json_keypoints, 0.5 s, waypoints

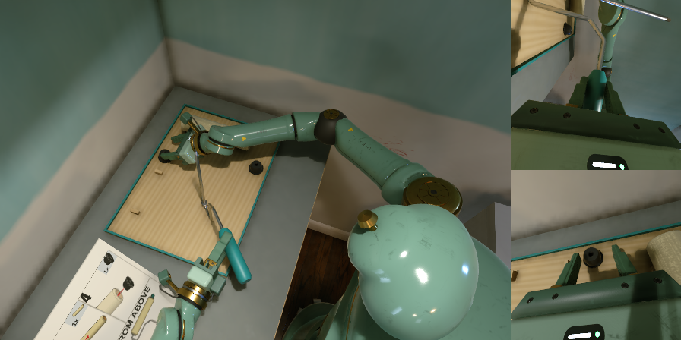R 773 -199 51, 80 17 -57, 21 -98 0, 57. L 443 -12 151, 6 -100 0, 0 0 100, 31. Base. Camera 271 217 911, 24 -48 -84, -86 -51 5
{"right": {"points": [677.0, -219.4, 119.9, 765.2, -161.7, 50.8, 781.1, -237.1, 51.0]}, "left": {"points": [435.9, 107.9, 150.8, 443.4, -11.9, 176.4, 443.4, -11.9, 125.1]}, "base": [0.0, 0.0, 0.000]}

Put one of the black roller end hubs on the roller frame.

{"right": {"points": [676.6, -216.0, 118.6, 761.1, -153.8, 49.5, 781.3, -225.0, 49.7]}, "left": {"points": [435.7, 107.9, 151.3, 443.6, -12.0, 171.0, 443.2, -11.7, 129.8]}}
